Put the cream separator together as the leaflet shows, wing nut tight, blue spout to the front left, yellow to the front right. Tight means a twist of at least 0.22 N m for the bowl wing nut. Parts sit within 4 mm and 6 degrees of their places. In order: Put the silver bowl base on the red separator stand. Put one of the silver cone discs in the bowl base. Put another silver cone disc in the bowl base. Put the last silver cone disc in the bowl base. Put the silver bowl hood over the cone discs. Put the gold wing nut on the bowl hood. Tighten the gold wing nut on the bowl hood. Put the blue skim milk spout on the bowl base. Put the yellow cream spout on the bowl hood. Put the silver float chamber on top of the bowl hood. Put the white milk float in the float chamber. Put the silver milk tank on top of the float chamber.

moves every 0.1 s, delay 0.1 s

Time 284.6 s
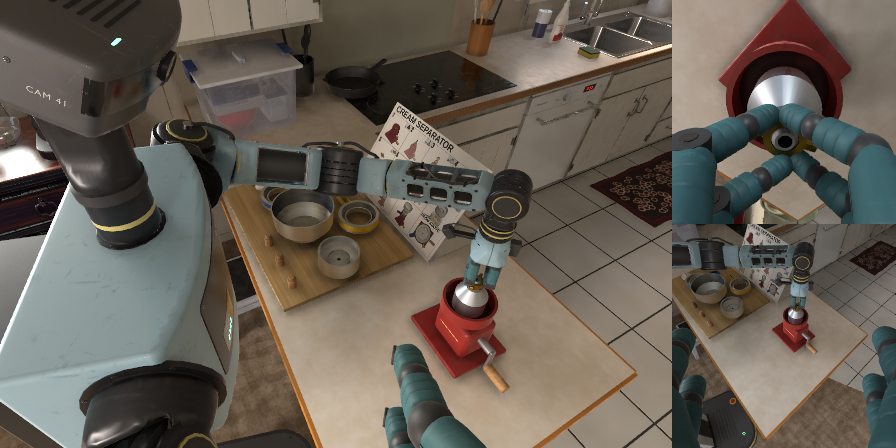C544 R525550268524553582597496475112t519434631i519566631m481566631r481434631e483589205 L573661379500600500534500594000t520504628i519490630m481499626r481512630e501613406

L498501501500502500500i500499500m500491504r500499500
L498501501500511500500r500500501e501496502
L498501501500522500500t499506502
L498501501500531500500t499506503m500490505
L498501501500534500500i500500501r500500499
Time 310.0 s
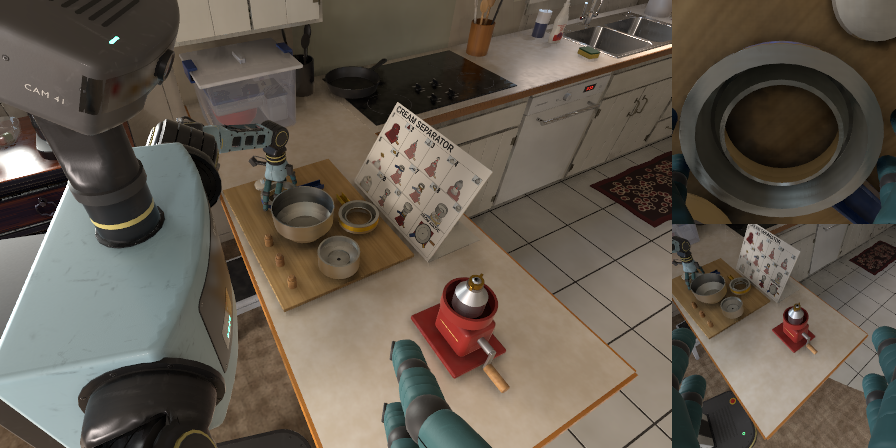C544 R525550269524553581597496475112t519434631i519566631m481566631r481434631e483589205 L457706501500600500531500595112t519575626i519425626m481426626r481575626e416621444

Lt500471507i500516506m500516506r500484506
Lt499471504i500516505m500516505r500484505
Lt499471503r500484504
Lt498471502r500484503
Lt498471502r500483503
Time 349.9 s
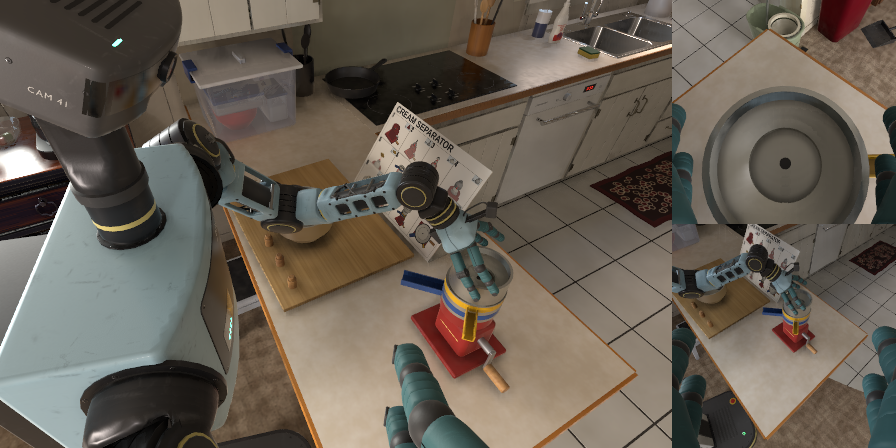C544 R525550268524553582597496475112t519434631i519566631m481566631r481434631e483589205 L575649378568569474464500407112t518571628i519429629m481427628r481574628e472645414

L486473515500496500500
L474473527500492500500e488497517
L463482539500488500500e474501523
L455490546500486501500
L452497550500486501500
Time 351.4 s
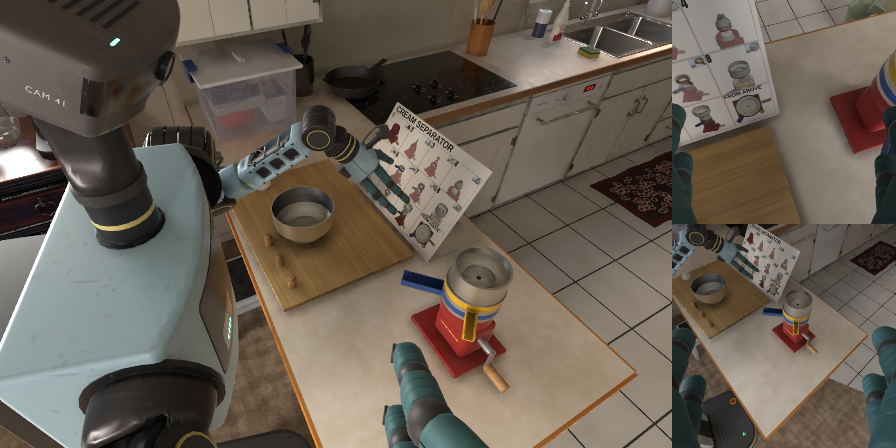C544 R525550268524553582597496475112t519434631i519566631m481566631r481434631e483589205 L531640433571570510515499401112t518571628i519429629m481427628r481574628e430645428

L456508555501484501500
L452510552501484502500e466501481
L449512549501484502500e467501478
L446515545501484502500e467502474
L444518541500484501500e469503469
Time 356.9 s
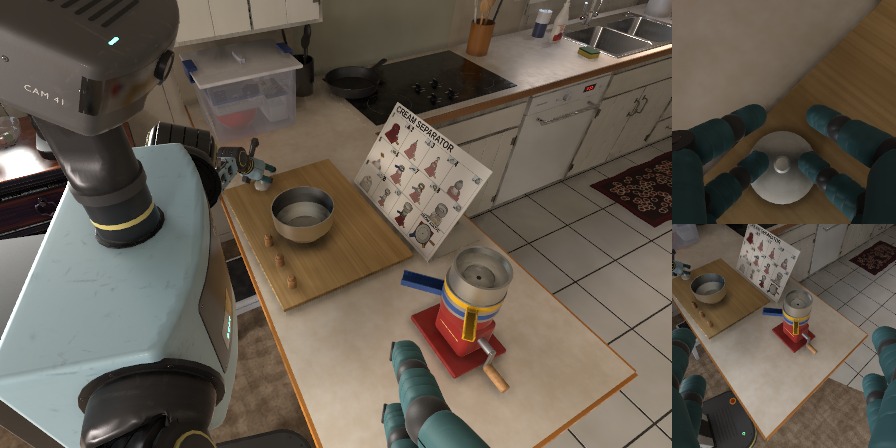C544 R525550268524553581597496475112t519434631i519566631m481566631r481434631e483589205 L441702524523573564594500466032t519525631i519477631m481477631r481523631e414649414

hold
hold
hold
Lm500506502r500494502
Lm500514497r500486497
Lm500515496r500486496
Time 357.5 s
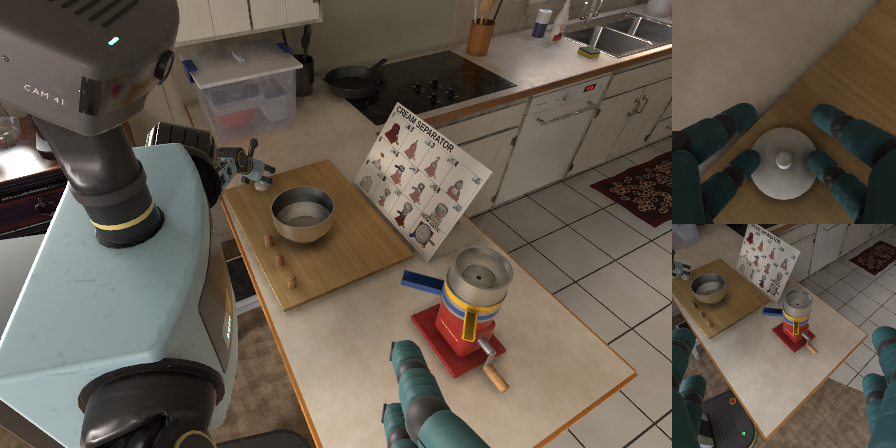C544 R525550268524553581597496475112t519434631i519566631m481566631r481434631e483589205 L440702523523573564594500466035t519526631i519474631m481477632r481523632e414649414

Lm500515495r500485495
Lm500513495r500487495
Lm500512495r500488496
Lm500513494r500488495
hold
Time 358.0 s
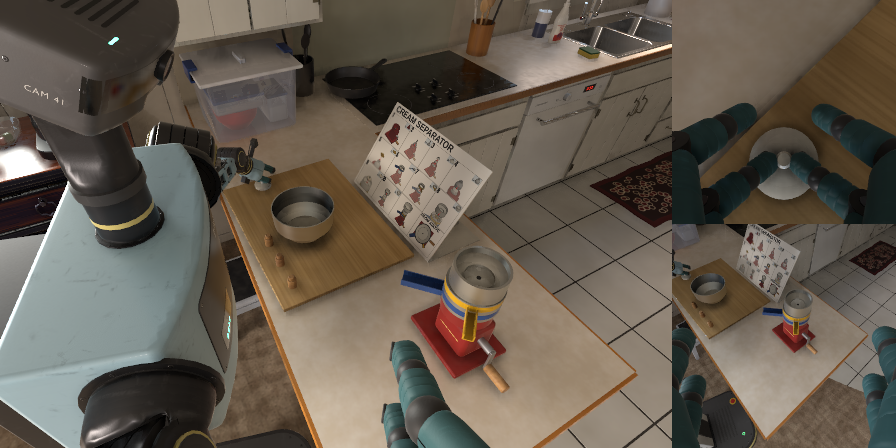C544 R525550268524553581597496475112t519434631i519566631m481566631r481434631e483589205 L440702523523573564594500466035t519526631i519474631m481489629r481511629e414649414

hold
L499493500r500488495
L499486500
L499476499
L500471499
L500471499
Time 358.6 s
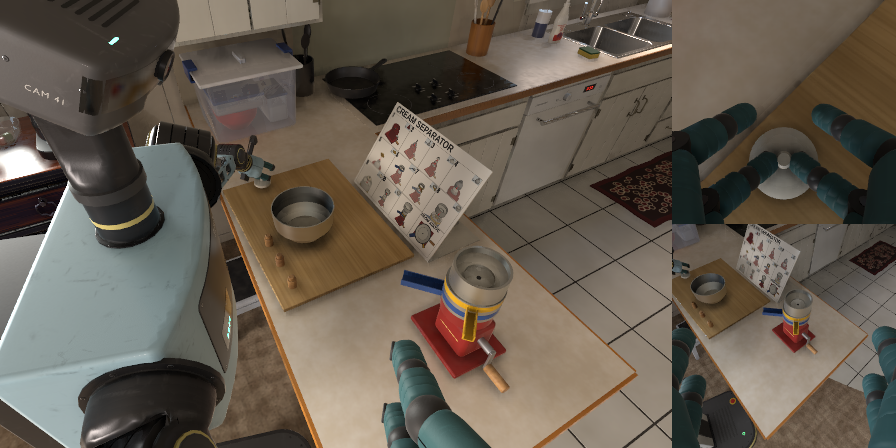C544 R525550269524553581597496475112t519434631i519566631m481566631r481434631e483589205 L440699524523573564594500466035t519526631i519474631m481489629r481511629e413649414

L500476500
L500485500
hold
hold
hold
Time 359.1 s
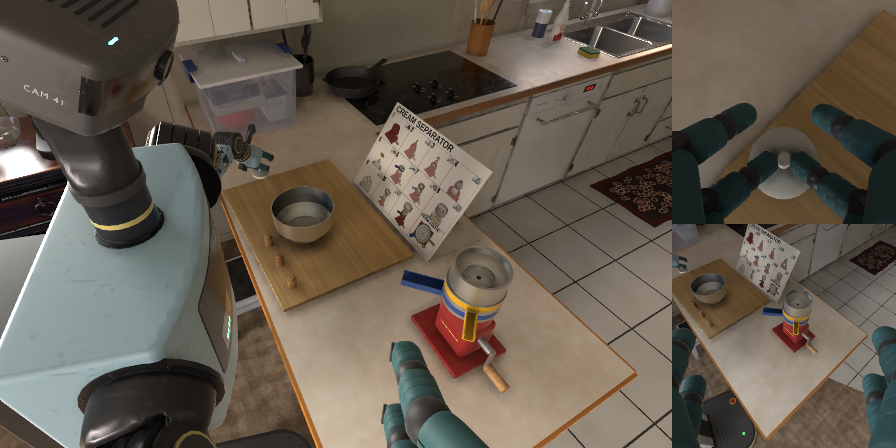C544 R525550268524553581597496475112t519434631i519566631m481566631r481434631e483589205 L441690523523573564594500466035t519526631i519474631m481489629r481511629e412648413

hold
L505494493500503500500e494499497
L513488485500506500500e491499492
L523480474500510500500
L531475465500513500500
L537470459500516500500
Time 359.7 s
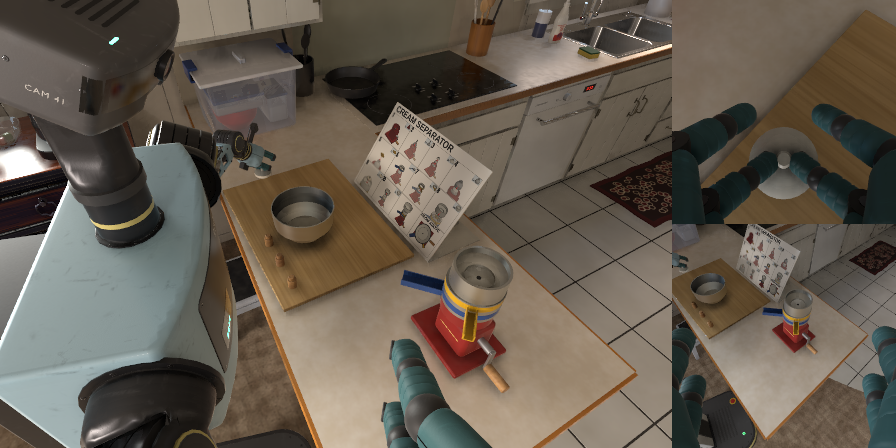C544 R525550269524553581597496475112t519434631i519566631m481566631r481434631e483589205 L444687519526573563592500461035t519526631i519474631m481489629r481511629e409648411

L540468455500518500500
L542467454499518499500
L542467454499518499500e488496491
L542467454499518499500
L542466454499519500500
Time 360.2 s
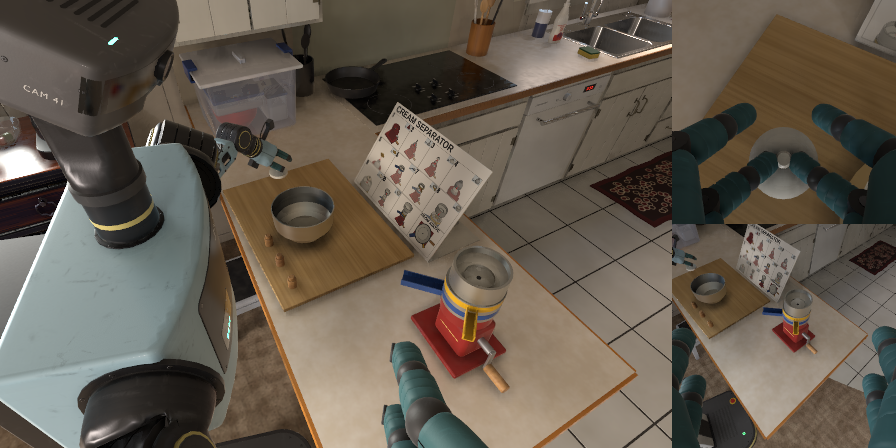C544 R525550268524553581597496474112t519434631i519566631m481566631r481434631e483589205 L461674501540573555581501441035t519526631i519474631m481489629r481511629e405648404

L542466454499519500500
L542466454499519500500
L543466454499519499500
L543467454499519499500
L543468454499519499500e503496518
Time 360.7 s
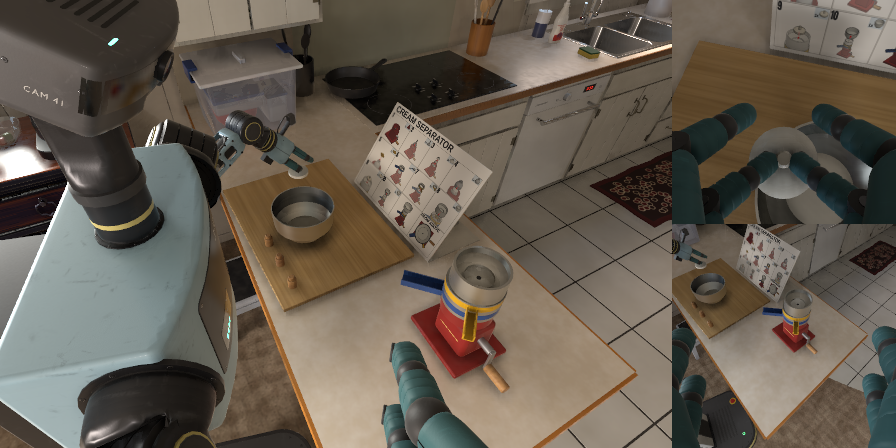C544 R525550268524553581597496474112t519434631i519566631m481566631r481434631e483589205 L478660482553573543563501422035t519526631i519474631m481489629r481511629e403646405

L544469454500519500500e506495523
L547470456500519500500e512494530
L550472459499519499500
L552475460499520499500
L552478458499519499500
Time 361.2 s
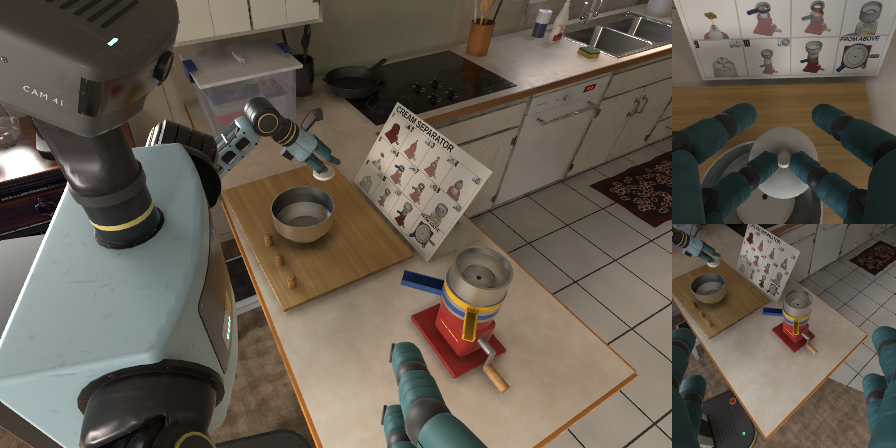C544 R525550268524553582597496474112t519434631i519566631m481566631r481434631e483589205 L498647463562573528540501409035t519526631i519474631m481489629r481511629e406645415

L550481455500519500500
L548483451500519500500
L545486448500518500500e531488532
L542488445499518499500e532487529
L539491443499518499500
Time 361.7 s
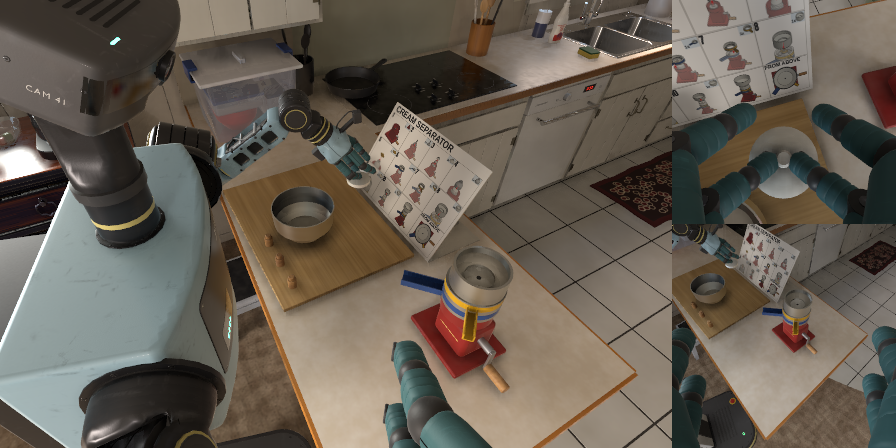C544 R525550268524553581597496474112t519434631i519566631m481566631r481434631e483589205 L519639444567574511515501401035t519526631i519474631m481489629r481511629e419641429

L538493442499518499500
L540496443499518499500
L543497445499519499500
L546498447499519499500
L547499449500519499500
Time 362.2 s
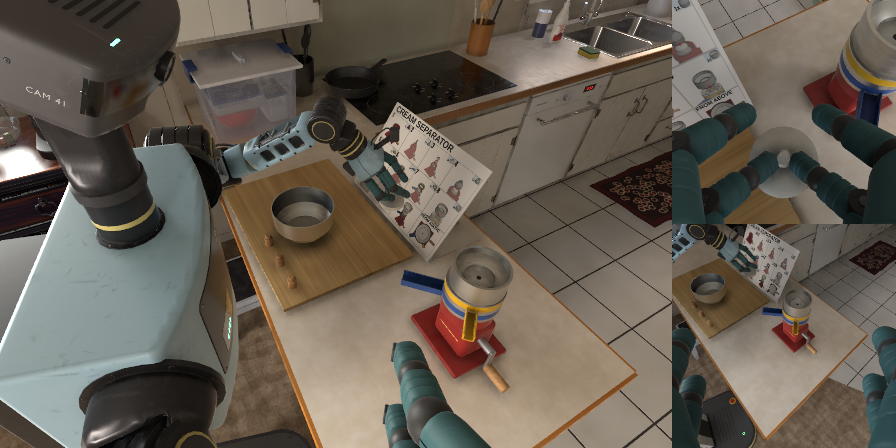C544 R525550268524553581597496474112t519434631i519566631m481566631r481434631e482589205 L536637420567574494490500400035t519526631i519474631m481489629r481511629e435636439

L547499449500518499500
L547498448499518499500
L547498447499518499500
L548498447499519499500
L547498449500518499500
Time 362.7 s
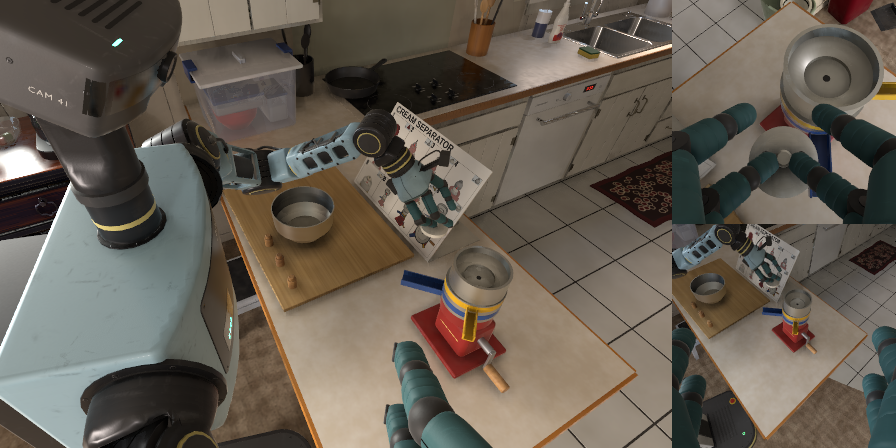C544 R525550268524553581597496474112t519434631i519566631m481566631r481434631e483589205 L556637398563574476465500406035t519526631i519474631m481489628r481511629e460636434

L544499452500517499500
L535502461500515499500
L525505472500512499500
L513505484
hold
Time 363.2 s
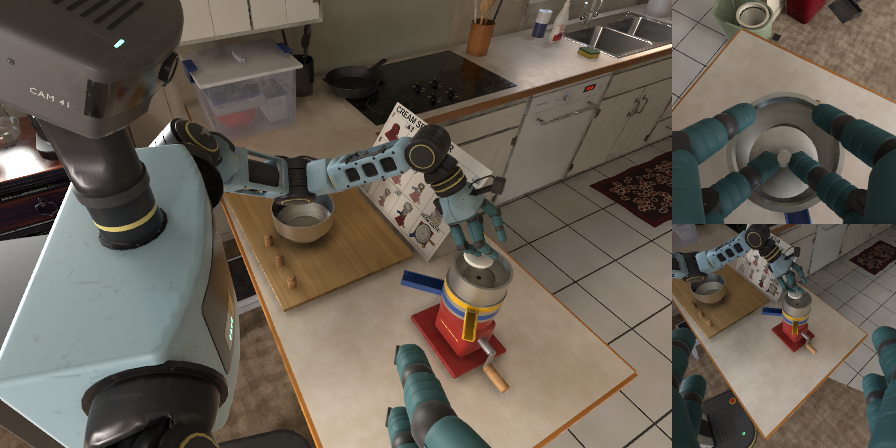C544 R525550268524553582597496474112t519434631i519566631m481566631r481434631e483589205 L574638378555574462443500418035t519526631i519474631m481489628r481511629e480633422

L501500499
hold
L499499501499500499500
hold
hold
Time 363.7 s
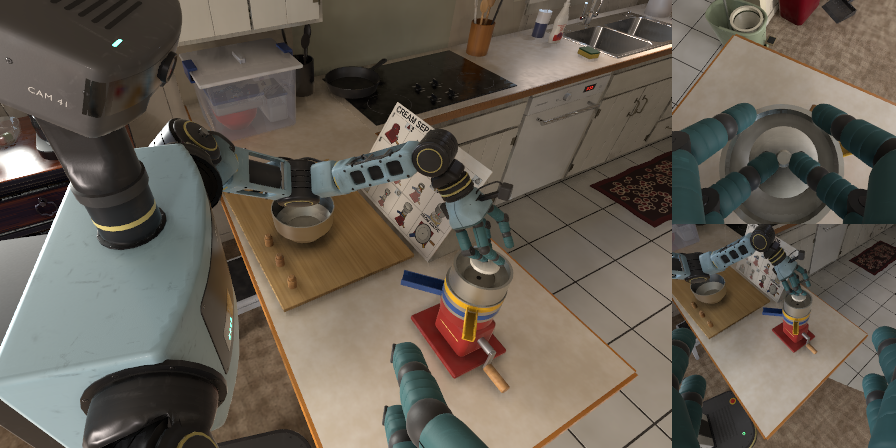C544 R525550268524553582597496475112t519434631i519566631m481566631r481434631e483589205 L575639377555573461442500418035t519526631i519474631m481489628r481511629e480633422

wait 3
L498499502
hold
L498499502
hold
hold
L498508502
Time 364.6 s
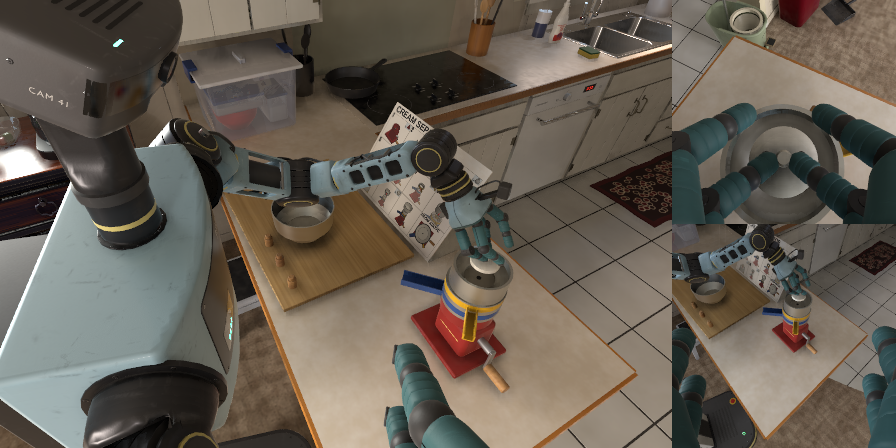C544 R525550268524553582597496475112t519434631i519566631m481566631r481434631e483589205 L575639377556573460442500418035t519526631i519474631m481489628r481511629e480633422

L498517503500501500500
L498524502
L498524502
L498521501
L498518501
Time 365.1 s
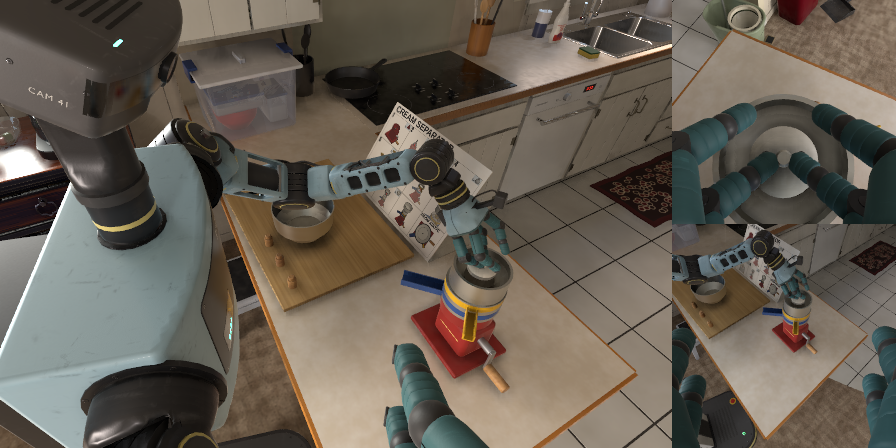C544 R525550268524553582597496475112t519434631i519566631m481566631r481434631e483589205 L575645378555573460442500419035t519526631i519474631m481489628r481511629e477636422

L498511501
L498506501
hold
hold
hold
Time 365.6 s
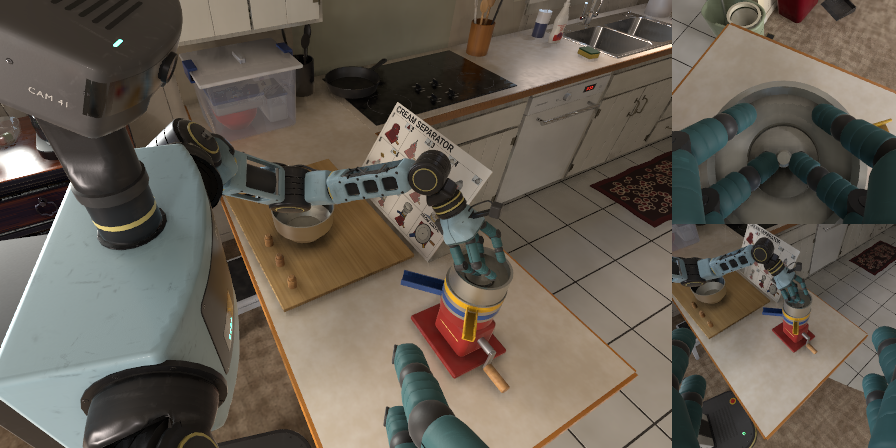C544 R525550268524553582597496475112t519434631i519566631m481566631r481434631e483589205 L574650378555573460442500419035t519526631i519474631m481489628r481511629e476637422

Lm500494500r500506500
Lm500494498r500506498
Lm500494498r500506498
Lm500492499r500508499
Lm500488502r500512502
Lm500491503r500509503
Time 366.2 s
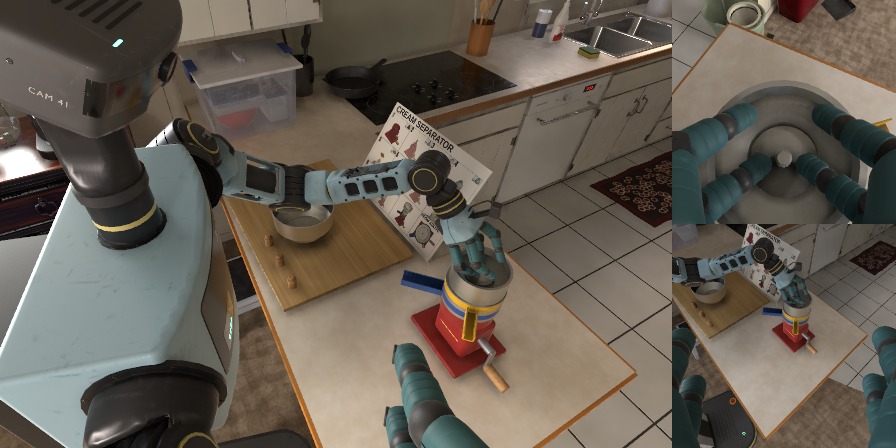C544 R525550268524553582597496475112t519434631i519566631m481566631r481434631e483589205 L574650378555573460442500419035t519526631i519474631m481483627r481517627e476637422

Lm500495503r500505503
Lm500498502r500503502
hold
Lm500499501r500501501
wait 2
L499489501t500503500i500497500m500498500r500502500
L497479504499499500500
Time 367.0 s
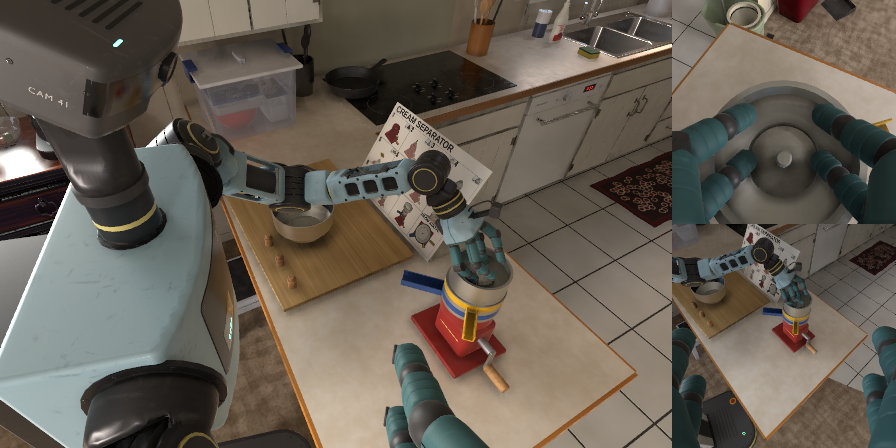C544 R525550268524553582597496475112t519434631i519566631m481566631r481434631e483589205 L574650378555573460442500419035t519526631i519474631m481473631r481527631e476637422

L488472514498495501500t500503500
L477472527497489503500
L466480539496485504500
L459489548495481505500
L455496552495480505500
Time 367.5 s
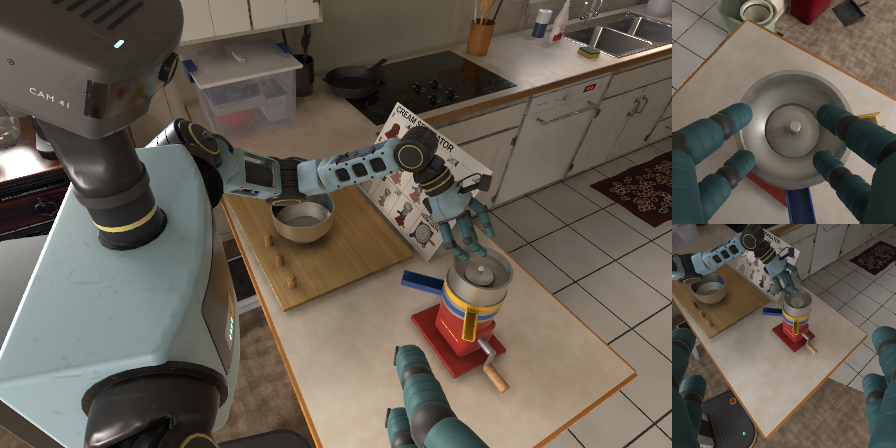C544 R525550268524553582597496475112t519434631i519566631m481566631r481434631e483589205 L567640387558573464452495412041t519529631i519472631m481471631r481529631e472636426

L454499553494479505500
L454500554494479505500
L455501553494479506500
L454502552494479506500
L453503551494479505500
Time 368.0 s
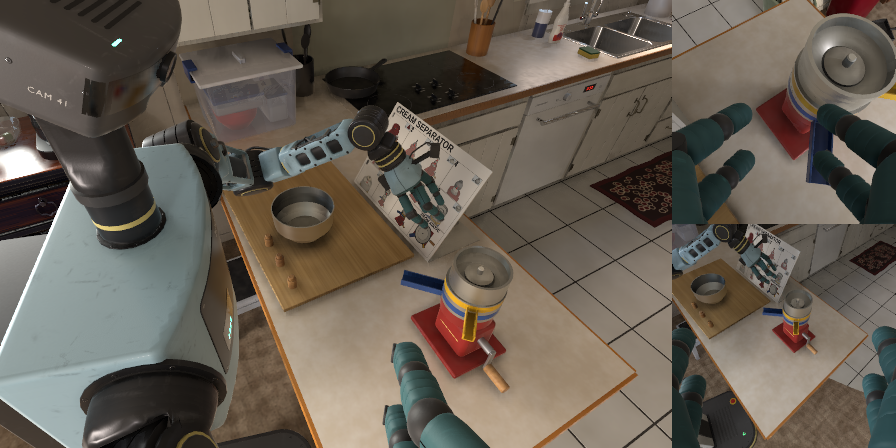C544 R525550268524553582597496475112t519434631i519566631m481566631r481434631e483589205 L549640409562575476481485403041t519529631i519471631m481471631r481529631e452637436

L451505550494479505500
L449507548494478505500
L447510546494478504500
L446512544494478504500
L445515542494478503500
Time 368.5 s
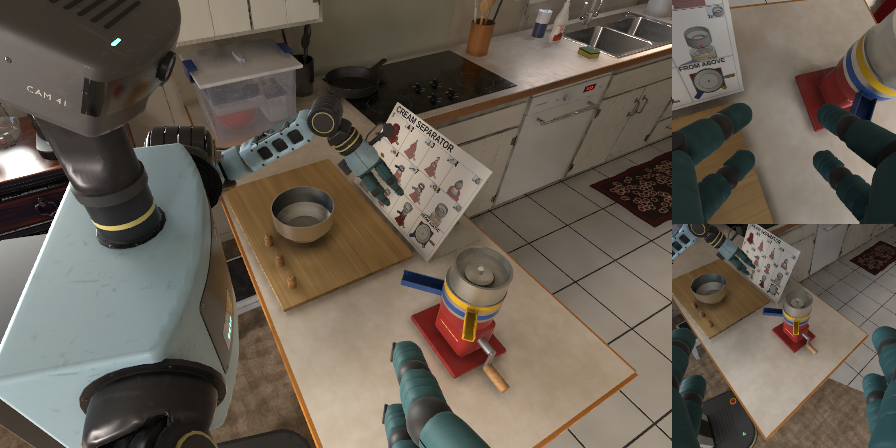C544 R525550268524553582597496475112t519434631i519566631m481566631r481434631e483589205 L529642429564576488511475404042t519529631i519471631m481471631r481529631e430638436

L444517540493478503500
L443520538493477502500
L442521536493477502500
L441523533493478501500
L440525531493478501500
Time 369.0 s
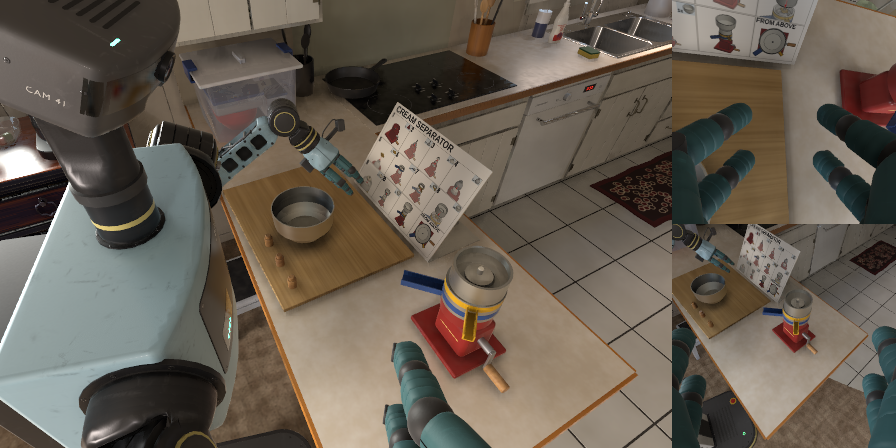C544 R525550268524553582597496475112t519434631i519566631m481566631r481434631e482589205 L506650446564577499541465415042t519529631i519471631m481471631r481529631e412644421

L440527529493478500500
L440528528493478500500
L439529527493478500500
L439529527493478500500
L440529526492479500500
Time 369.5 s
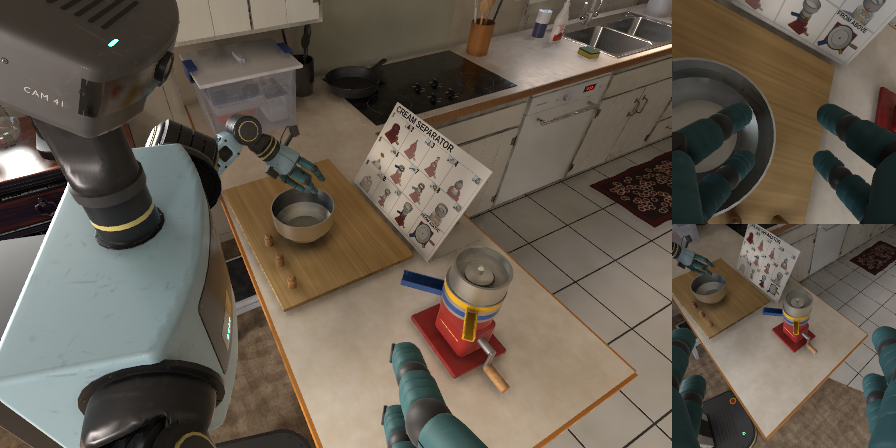C544 R525550268524553582597496475112t519434631i519566631m481566631r481434631e482589205 L482660458564576511563457436042t519529631i519471631m481471631r481529631e400646401

L441529526492479499500
L443530525493479499500
L449531522493479499500
L463530516494482500500
L477526510496487500500
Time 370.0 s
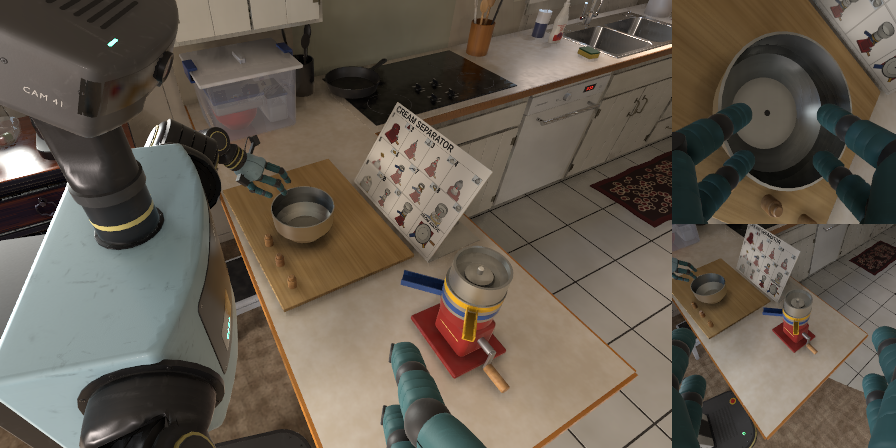C544 R525550268524553582597496475112t519434631i519566631m481566631r481434631e483589205 L458673468560577521578449464042t519529631i519471631m481471631r481529631e398646387

L489518505498492500500
hold
hold
hold
hold
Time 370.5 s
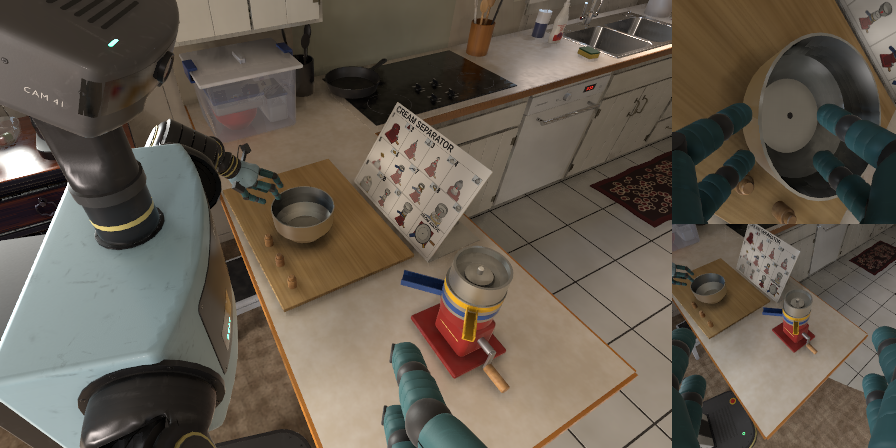C544 R525550268524553582597496475112t519434631i519566631m481566631r481434631e483589205 L456678470559577524580448470042t519529631i519471631m481471631r481529631e398647385

hold
hold
L500501500
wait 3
L500510499
L501521499
L501532499e504502495
L501537499
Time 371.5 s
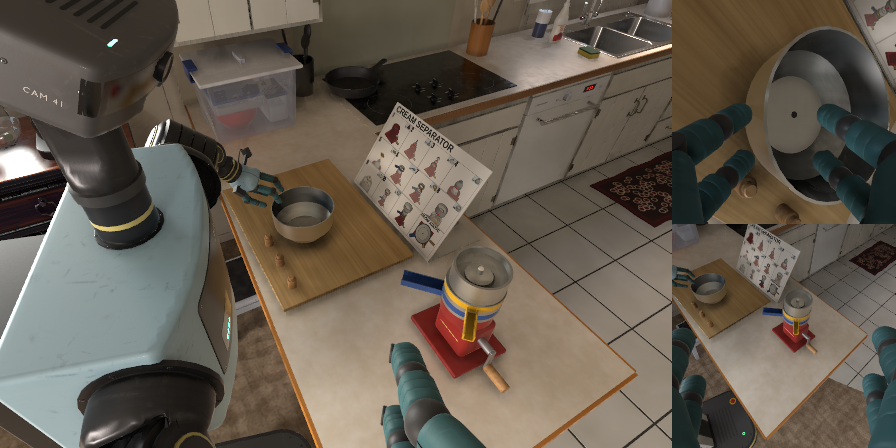C544 R525550268524553582597496475112t519434631i519566631m481566631r481434631e483589205 L456682469559577524580448470042t519529631i519471631m481471631r481529631e399647385

L500535499
L500529499
L499518499
hold
L499503500
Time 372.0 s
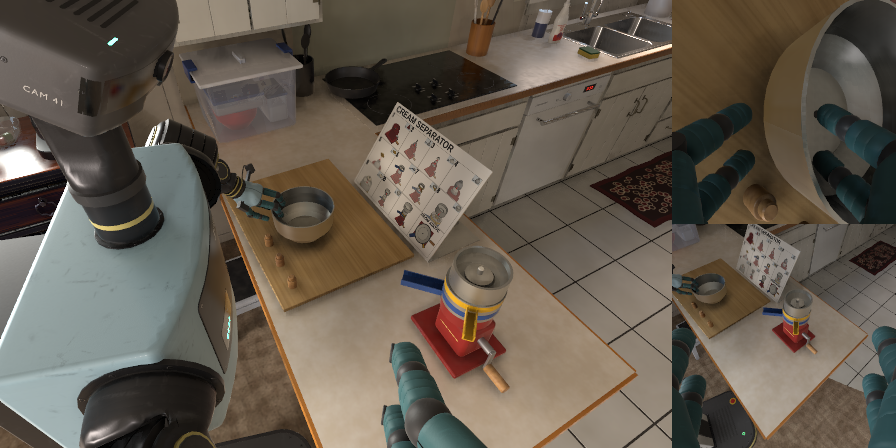C544 R525550268524553582597496475112t519434631i519566631m481566631r481434631e483589205 L456694469559577524580448470042t519529631i519471631m481471631r481529631e401648383

hold
hold
Lt500491500i500507500m500508500r500492500
Lt500484500i500510500m500510500r500490500
Lt500481497i500515496m500515496r500485496
Lt500481496i500515496m500515496r500485496
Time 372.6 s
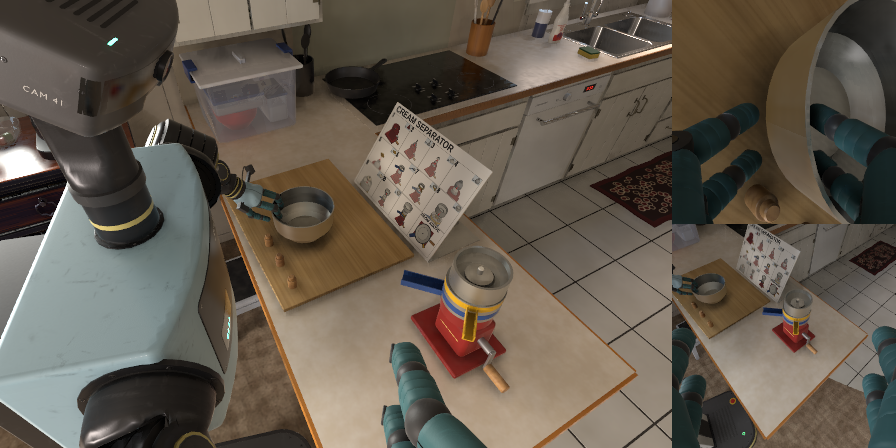C544 R525550268524553582597496475112t519434631i519566631m481566631r481434631e483589205 L456694469559577524580448470024t519518631i519478631m481478631r481522631e401649383

Lt500481494i500515495m500515495r500485495
Lt500482493i500514494m500514494r500486494
Lt500481491i500514493m500514493r500486493
Lt500480488r500487493
Lt500479485r500487492
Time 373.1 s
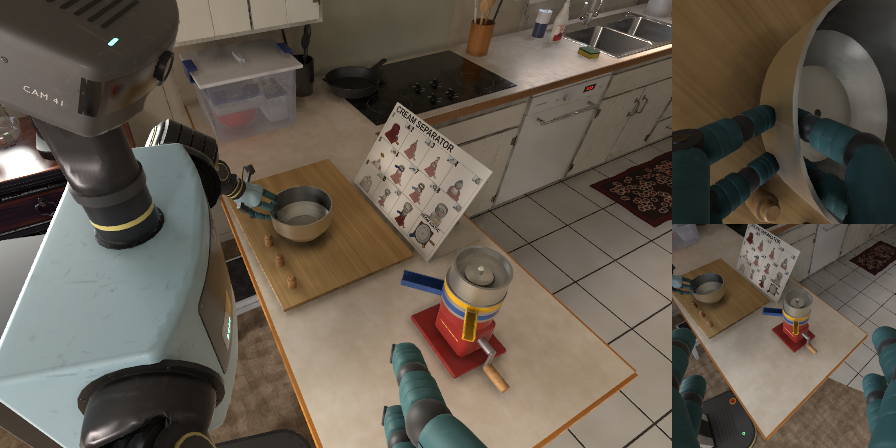C544 R525550268524553582597496475112t519434631i519566631m481566631r481434631e483589205 L456695469558578524581449470000t518502628i519487628m481489627r481508626e401649383

Lt501479485i500516493r500487493
hold
Li500518492
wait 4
L500499500
hold
hold
L500492500
L499485500
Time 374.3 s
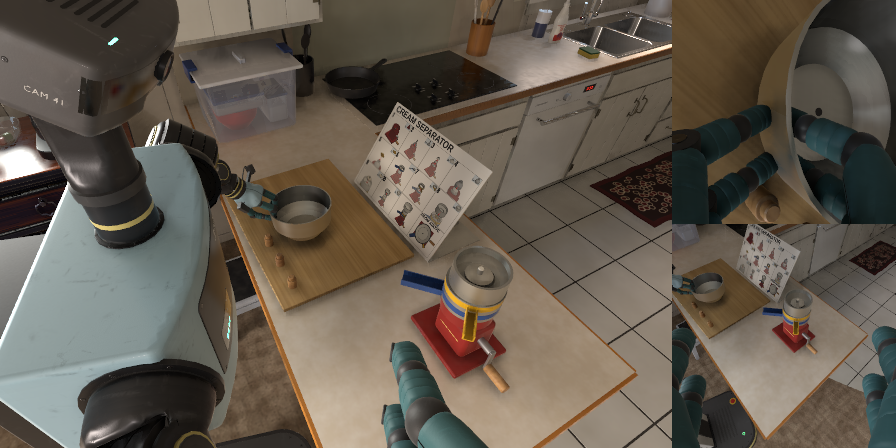C544 R525550268524553582597496475112t519434631i519566631m481566631r481434631e483589205 L456695469558578524581449470000t519500627i519486628m481489627r481507626e401649383

L499476500
L500470499
L500470500
L499475500
L499484500
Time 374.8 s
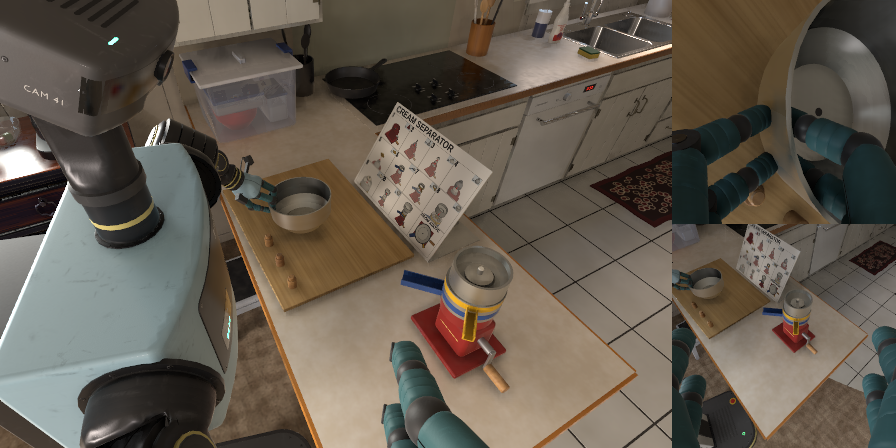C544 R525550268524553581597496475112t519434631i519566631m481566631r481434631e483589205 L456686469558578524581449471000t519500627i519486628m481489627r481507626e399647384

hold
hold
hold
L500499500
hold
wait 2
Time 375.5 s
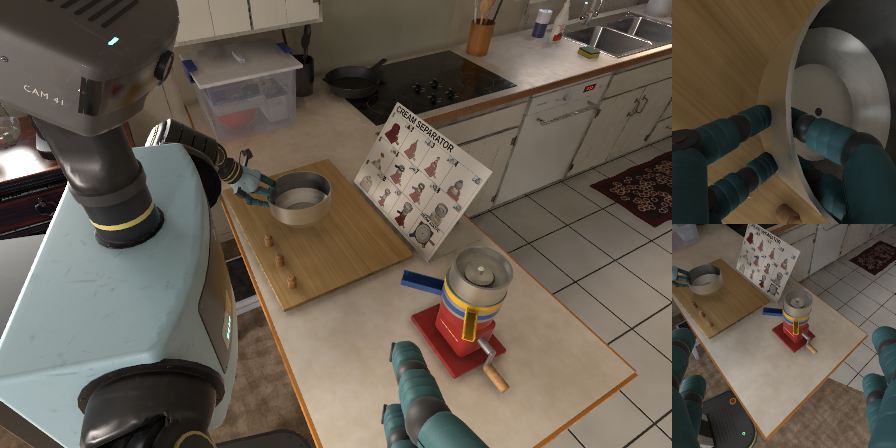C544 R525550268524553581597496475112t519434631i519566631m481566631r481434631e483589205 L456682469558578524581449470000t519500627i519486628m481489627r481507626e399647384

L500500500
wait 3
L507494496500502499500
L516488492500503499500
L530479486500506499500
L540473482500508499500
L548468478500509499500
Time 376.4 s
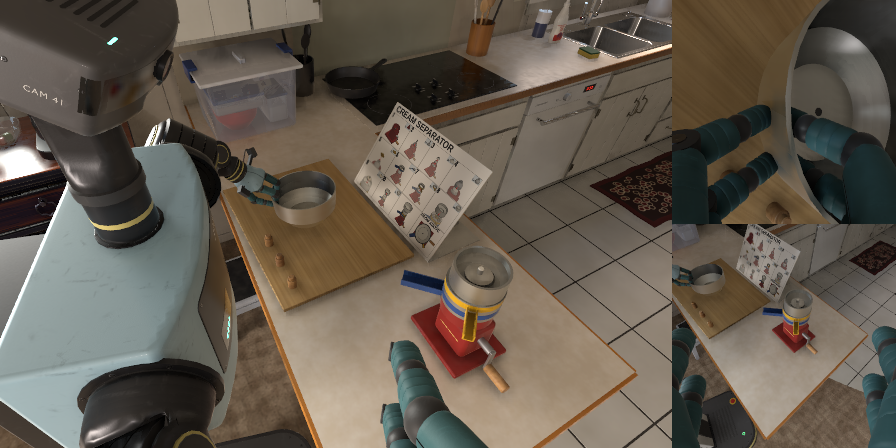C544 R525550268524553581597496475112t519434631i519566631m481566631r481434631e483589205 L461679467559578522580449468000t519500627i519485628m481489627r481507626e399647385

L551466477500510499500
L552464476500511499500
L552464476501511499500
L553463477501511499500
L553464478500511499500
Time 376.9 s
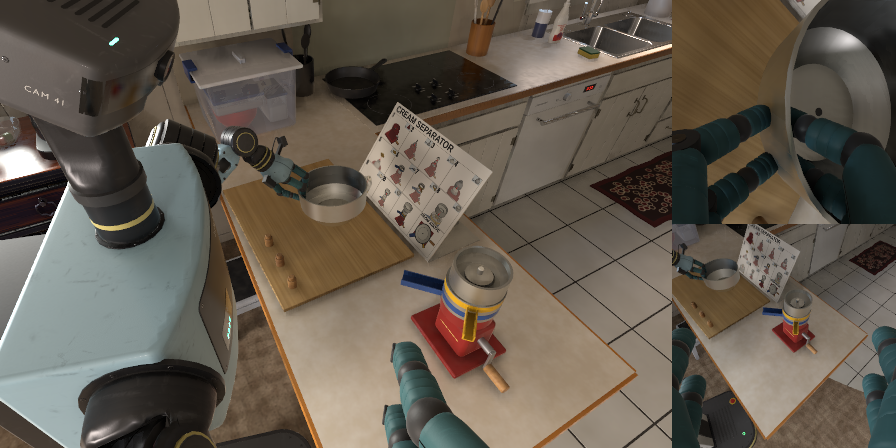C544 R525550268524553581597496474112t519434631i519566631m481566631r481434631e483589205 L484664456561578514574450455000t519500627i519485628m481489627r481506626e405650397

L553464478500511499500
L553464477500511499500
L552463475501510499500
L551463474501510499500e540491549
L551464472500511499500e544487548
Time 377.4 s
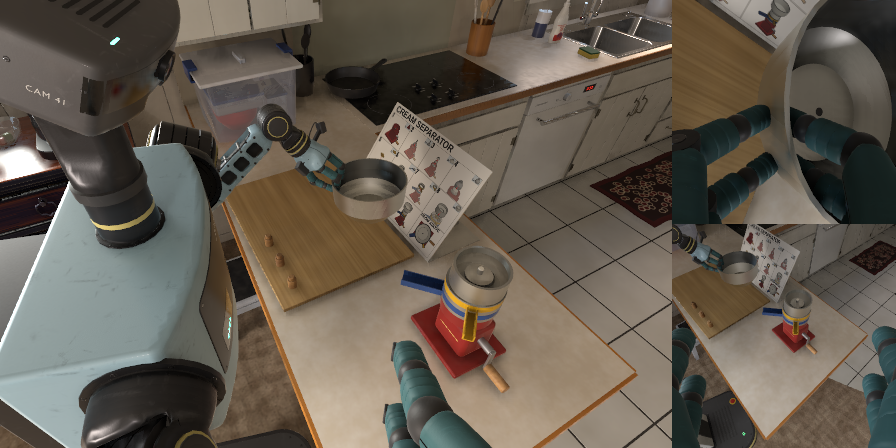C544 R525550268524553581597496474112t519434631i519566631m481566631r481434631e483589205 L505651447562578506568451445000t519499627i519485628m481489627r481506626e415650413

L551465471500511499500e547484544
L551466470500511499500e552481538
L550468468500511499500
L550470465500511499500
L549473461500512499500
